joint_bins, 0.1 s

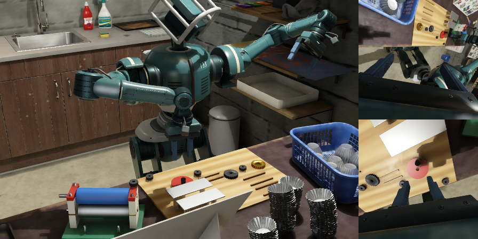R joints 114 43 -110 120 -77 79 79, 378 -155 134, 0 -1 -100, -12 -99 1, 42. L joints 53 113 -29 100 148 -104 11, 264 420 346, 10 -61 -79, -2 -79 61, 110. Torso joints 380. Base. Camera 1522 -715 851, -82 39 -42, 43 90 0

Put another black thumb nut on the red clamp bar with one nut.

122 114 129 130 123 122 115 96 128 128 128 128 128 128 128 255 128 128 128 128
